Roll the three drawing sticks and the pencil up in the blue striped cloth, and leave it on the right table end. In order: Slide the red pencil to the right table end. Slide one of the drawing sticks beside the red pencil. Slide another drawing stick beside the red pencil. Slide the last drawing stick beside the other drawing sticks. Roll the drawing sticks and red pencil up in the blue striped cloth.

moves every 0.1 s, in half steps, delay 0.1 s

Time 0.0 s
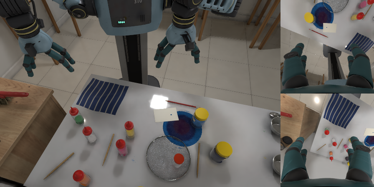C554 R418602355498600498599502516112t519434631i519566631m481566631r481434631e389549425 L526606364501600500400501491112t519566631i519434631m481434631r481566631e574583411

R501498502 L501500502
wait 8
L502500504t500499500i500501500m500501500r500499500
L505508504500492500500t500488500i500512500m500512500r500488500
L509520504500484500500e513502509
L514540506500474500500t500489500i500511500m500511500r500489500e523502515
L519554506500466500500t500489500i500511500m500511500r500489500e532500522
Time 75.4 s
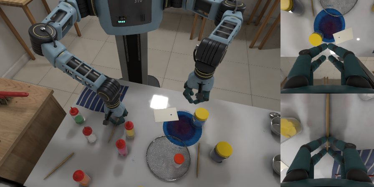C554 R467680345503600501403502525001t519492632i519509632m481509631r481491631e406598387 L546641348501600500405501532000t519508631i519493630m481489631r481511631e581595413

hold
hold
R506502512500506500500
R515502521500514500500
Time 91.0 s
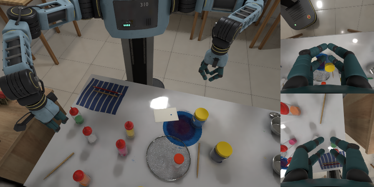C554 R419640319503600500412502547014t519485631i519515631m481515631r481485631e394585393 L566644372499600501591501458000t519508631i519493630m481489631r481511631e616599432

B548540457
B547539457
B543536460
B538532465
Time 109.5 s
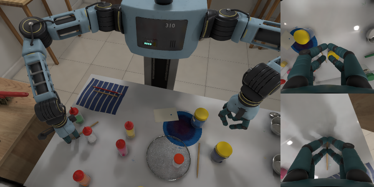C554 R418677324503600499435502576000t518494632i519507632m481506631r481492632e397596395 L571644321499600501579501438000t519508631i519493630m481489631r481511631e634598368

R497406499t500509496i500487494m500488495r500512495
R502408504i500485494m500487494r500513494
R508412507t500510495i500485493m500486493r500514493
R522432520i500484492
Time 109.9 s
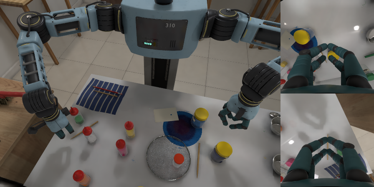C554 R417660323503600499435503576000t518495631i519506632m481505631r481493631e396592399 L571644322499600501579501438000t519508631i519493630m481489631r481511631e634598368

R538454535r500515493e496482518
R555476550t500511494i500482490m500484491r500516491
R566488558t500512494i500481490m500483491r500518491
R570494563t500513493i500479488m500481489r500519489
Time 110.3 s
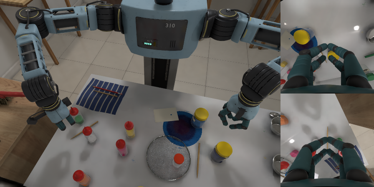C554 R422653328502600499435503576000t518495631i519506631m481504631r481493631e395590402 L571644322499600501579501438000t519508631i519493630m481489631r481511631e634598368

R573498564t500515492i500478487m500479488r500521488
R572500562i500476486m500478487r500522487
R571504560t501516491i500475485m500477486r500523486
R559520549t501517491i500474484m500476485r500524485
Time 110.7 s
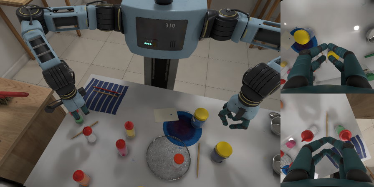C554 R436652339502600499435502576000t518496631i519506631m481504631r481494631e394590405 L571644322499600501579501438000t519508631i519493630m481489631r481511631e634598368

R543540536t500518490i500473483m500475484r500525484
R525564523i500472482m500474483r500526483
R513580512t500519489i500471481m500473482r500527482e503514485
R505590504t500520488i500470480m500472481r500528481
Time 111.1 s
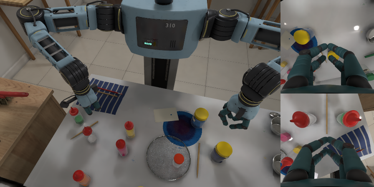C554 R443658344502600499435502576000t518496631i519506631m481504631r481494631e394591404 L571644322499600501579501438000t519508631i519493630m481489631r481511631e634598368

R498592501i500469479m500471480r500529481
R496580500t500521487i500468478m500470479r500530480
R492564497i500468477m500470478r500531479
R494540496t500522486i500467476m500469477r500531478
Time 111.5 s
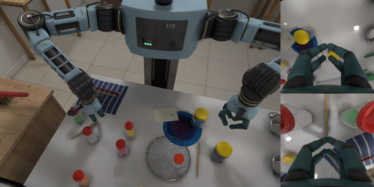C554 R443673344503600500435502576000t518496631i519506631m481504631r481494631e394595401 L571644321499600501579501438000t519508631i519493630m481489631r481511631e634599368

hold
hold
hold
R499500503
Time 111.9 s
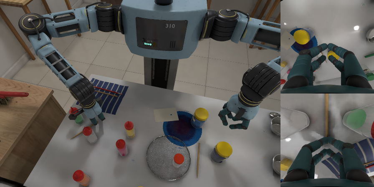C554 R442678344503600499435502576000t518496630i519506631m481504631r481494631e395596400 L571644322499600501579501438000t519508631i519493630m481489631r481511631e634599368

hold
Rt500496500i500496497m500498498r500501499
Rt500494501i500504500m500506501r500496501
Rm500505500r500497500
Rm500504500
Rr500499500
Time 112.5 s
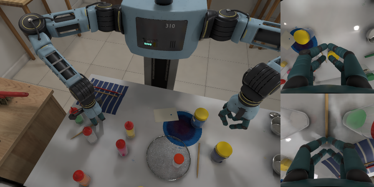C554 R442678344503600499435502576000t518491631i519508631m481508631r481491631e395596400 L571644322499600501579501438000t519508631i519493630m481489631r481511631e634599368

hold
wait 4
R500506500
R501510497
R501514497
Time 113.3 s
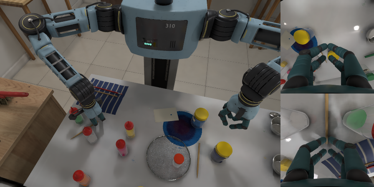C554 R442678344503600499435502576003t518490631i519510631m481510631r481491631e395596400 L571644322499600501579501438000t519508631i519493630m481489631r481511631e634599368

R500512500
hold
hold
Rt501500500
hold
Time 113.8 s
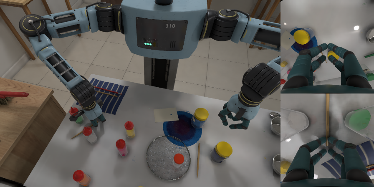C554 R442680343503600499435502576003t518490631i519510631m481510631r481491631e395597399 L571644322499600501579501438000t519508631i519493630m481489631r481511631e634599368

Rt501500499i500500499
Rt501500499
hold
R504502503
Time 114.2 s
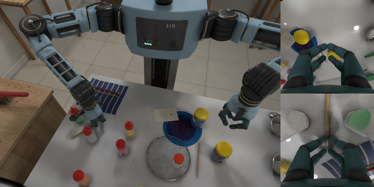C554 R442680343503600499435502576003t519490631i519510631m481510631r481491631e395597399 L571644322499600501579501438000t519508631i519493630m481489631r481511631e634599368

R510502506500502500500t499500500i500500501
R523500511500504500500t499500501r500499500
R534500514500508500500m500500501r500498501
R544500511500514500500r500497501
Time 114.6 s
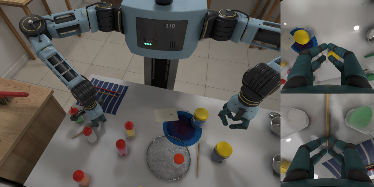C554 R443680344503600499435502576003t519490631i519509631m481509631r481491631e395597399 L571644322499600501579501438000t519508631i519493630m481489631r481511631e634599368

R547500505500518500500r500498501
R546500501500518500500e518494464
R538500501500516500500m500501499e516494469 Le499502498
R526500502500512500500r500501500e511494478
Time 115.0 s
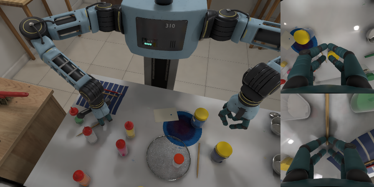C554 R451680344502600499442502582003t519490631i519510631m481509631r481490631e397597394 L571644322499600501579501438000t519508631i519493630m481489631r481511631e634598368

R514500502
hold
Rr500501500
Ri500499499r500500499
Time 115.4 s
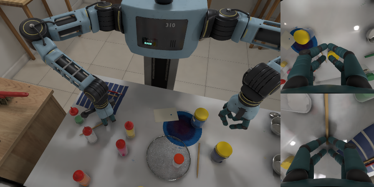C554 R454680344502600499447502585003t519490631i519510631m481510630r481491631e399596391 L571644322499600501579501438000t519508631i519493630m481489631r481511631e634598368

Rm500499501
Rt500500499r500499500
hold
R499500503
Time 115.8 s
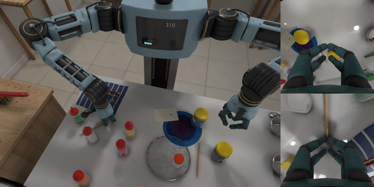C554 R454680344502600499447502585003t519490631i519509631m481510631r481491630e399596391 L571644322499600501579501438000t519508631i519493630m481489631r481511631e634598368

hold
R501498502m500501499
R500494500t500500501
R492490493499498498500i500500501
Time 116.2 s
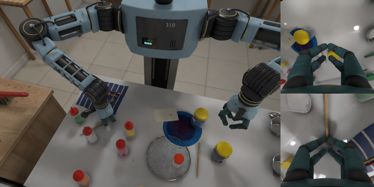C554 R454680344502600499447502585003t519490630i519509631m481509631r481490631e399596391 L571644322499600501579501438000t519508631i519493630m481489631r481511631e634598368

R471492483
R460496478
R467504483m500500501
R482508491
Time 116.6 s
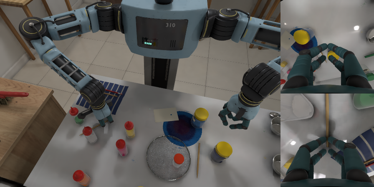C554 R450679342503600499446502584003t519490631i519509631m481510630r481490631e398596393 L571644322499600501579501438000t519508631i519493630m481489631r481511631e634598368

hold
R504504503m500499500
R513502507499502503500i500500499
R523502511500506500500i500501499
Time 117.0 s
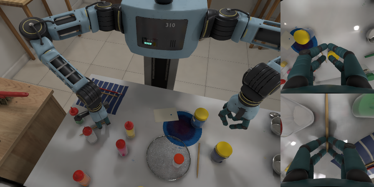C554 R449680341503600499446503584003t519490631i519509631m481510631r481490631e398596393 L571644322499600501579501438000t519508631i519493630m481489631r481511631e634598368

R537502515500510500500
R548500520500512500500i500501499
R555500524500512500500
R557500523500512500500t500500499i500499500r500501500
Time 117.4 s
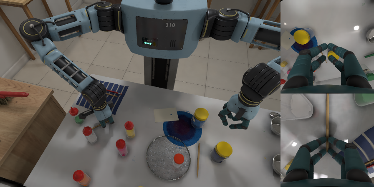C554 R453680343502600499450502586003t519491631i519510631m481510631r481490631e399596391 L571644322499600501579501438000t519508631i519493630m481489631r481511631e634598368

R557500520500510500500t499499499e523496466
R557500520500508500500e525496465
R558498517499508498500e528496463
R558498517499508498500t500500501
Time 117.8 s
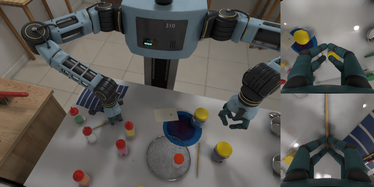C554 R463680346502600498455502589003t518490630i519509631m481509631r481491631e403596385 L571644322499600501579501438000t519508631i519493630m481489631r481511631e634599368

R558500517500508500500
R559502519502508499500t501501501
R559500519502510499500
R557502520499514498500r500499500
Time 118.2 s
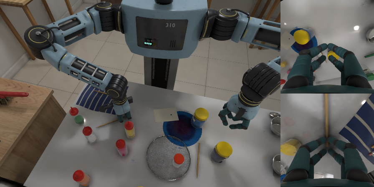C554 R473680348502600498459502591003t518490631i519509631m481509631r481491631e408596378 L571644322499600501579501438000t519508631i519493630m481489631r481511631e634598368

R557502523499518498500
R557502523499522498500i500500501
R557502523499524498500t500499499
R557502523500524500500m500501500
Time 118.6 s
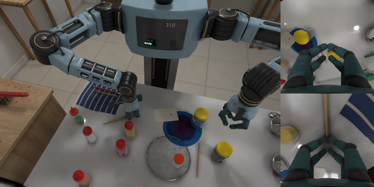C554 R482680351502600498468502595003t519491631i519510631m481509631r481491631e414597373 L571644322499600501579501438000t519508631i519493630m481489631r481511631e634598368

R552502523502526499500t499498500i500500501
R546502524502530499500m500502501r500499501e535506476
R534502523499534498500t500500501m500501501e525504483
R525502523499538498500i500503501e520504487 Le499506498
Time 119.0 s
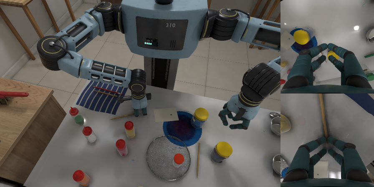C554 R491680355501600498483502599003t518489631i519508631m481510631r481491631e421599367 L571644321499600501579501438000t519508631i519493630m481489631r481511631e634598368

R520502521499540498500t501503501i500505501
R518502522500542500500t501504500i500506500
R518502522502542499500t500504499
R515502521502538499500i500504499r500501500
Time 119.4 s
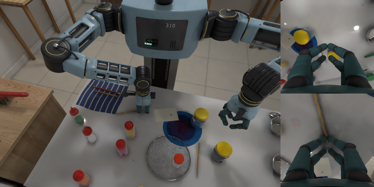C554 R495680358501600497506503600004t519491632i519511632m481510632r481490632e424599365 L571644322499600501579501438000t519508631i519493630m481489631r481511631e634599368

R512502519500532500500
R507502514500524500500t500497500i500496499m500500499
Ri500495500r500501499
hold
